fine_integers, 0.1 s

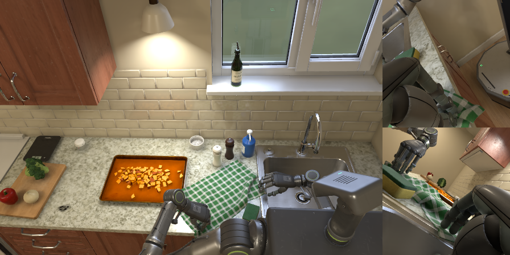R 593 89 913, 1 62 -79, 1 79 62, 44, tips 18 25 148, 25 86 149, 4 86 149, -15 87 145, -33 90 130. L 362 419 928, 0 1 -100, 2 100 1, 0, tips 18 -45 149, 26 -60 149, 5 -57 149, -15 -58 145, -33 -60 130. Camera -384 311 2292, 73 11 -68, 9 -99 -7
59324,8882,91287,119,29650,10277,4393,1781,2467,14804,2487,8645,14914,429,8635,14873,-1459,8745,14483,-3269,8962,12967,36250,41874,92845,-296,-31379,-80,0,1757,-4475,14901,2556,-5989,14947,538,-5739,14870,-1474,-5784,14501,-3322,-5999,12982

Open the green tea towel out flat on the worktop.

59272,8193,91072,158,29319,11381,4389,1787,2554,14817,2489,8639,14917,426,8641,14869,-1452,8773,14480,-3260,8969,12964,36274,41898,92615,-293,-31372,-39,0,1884,-5823,14506,2461,-5233,14669,546,-5620,14817,-1475,-5774,14500,-3314,-5994,12982
